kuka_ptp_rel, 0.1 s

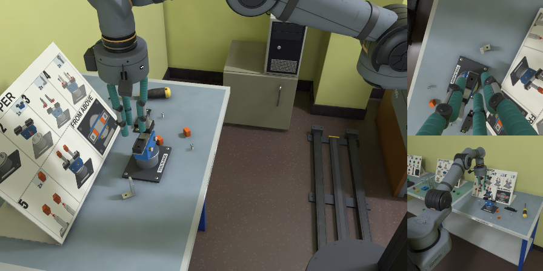R joints -10 1 62 41 -26 90 7, 721 106 191, 2 1 -100, 41 91 2, 29. Torso joints 825. Base. Camera 436 707 733, 15 -73 -67, -98 -19 -1

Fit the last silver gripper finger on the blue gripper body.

PTP_REL {A1 -1.45, A2 0.99, A3 1.07, A4 -2.29, A5 -0.71, A6 1.69, A7 9.54}
